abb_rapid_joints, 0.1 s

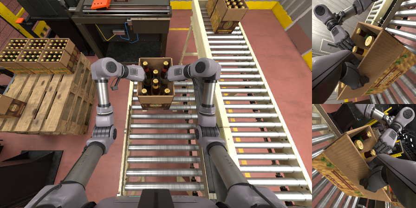R joints 35 4 90 -139 98 96, 576 -97 1265, 41 0 -91, 0 100 0, 0, tips 15 41 123, 21 56 125, 5 57 125, -12 57 122, -30 56 109. L joints 35 4 90 -138 98 96, 576 97 1265, 42 0 -91, 1 100 0, 0, tips 15 -37 124, 21 -52 125, 5 -52 126, -11 -52 123, -29 -51 110. Torso joints 709. Base. Head 0 69. Camera 215 0 1796, 36 0 -93, 0 -100 0
T_ROB_R: MoveAbsJ [35.0,4.2,89.8,-138.5,98.3,96.0], vmax, fine, tool0;
T_ROB_R: g_MoveTo 0.2;
T_ROB_R: Set_thumb [15.0,41.3,123.1];
T_ROB_R: Set_index [21.2,56.2,125.3];
T_ROB_R: Set_middle [5.0,56.8,124.9];
T_ROB_R: Set_ring [-11.6,57.0,121.7];
T_ROB_R: Set_little [-30.0,56.5,109.4];
T_ROB_L: MoveAbsJ [35.1,4.3,89.6,-138.1,98.4,95.5], vmax, fine, tool0;
T_ROB_L: g_MoveTo 0.1;
T_ROB_L: Set_thumb [15.0,-36.8,123.9];
T_ROB_L: Set_index [20.8,-51.7,125.4];
T_ROB_L: Set_middle [5.0,-52.0,125.5];
T_ROB_L: Set_ring [-11.2,-51.7,122.6];
T_ROB_L: Set_little [-28.9,-51.1,110.0];
Set_torso [709.3];
Set_base [0.0,0.0,0.0];
Set_head [0.0,68.7];

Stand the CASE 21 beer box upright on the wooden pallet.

T_ROB_R: MoveAbsJ [38.0,4.5,91.0,-137.8,100.7,98.7], vmax, fine, tool0;
T_ROB_R: g_MoveTo 0.0;
T_ROB_R: Set_thumb [20.0,74.1,104.3];
T_ROB_R: Set_index [19.2,36.0,115.9];
T_ROB_R: Set_middle [5.0,47.4,120.3];
T_ROB_R: Set_ring [-11.2,50.9,119.3];
T_ROB_R: Set_little [-30.0,53.1,108.5];
T_ROB_L: MoveAbsJ [38.2,4.3,90.6,-137.7,100.8,98.1], vmax, fine, tool0;
T_ROB_L: g_MoveTo 0.0;
T_ROB_L: Set_thumb [20.6,-72.6,104.9];
T_ROB_L: Set_index [18.9,-31.4,114.6];
T_ROB_L: Set_middle [5.0,-41.4,119.1];
T_ROB_L: Set_ring [-10.1,-44.6,119.4];
T_ROB_L: Set_little [-29.8,-46.7,108.7];
Set_torso [710.5];
Set_base [0.0,0.2,0.0];
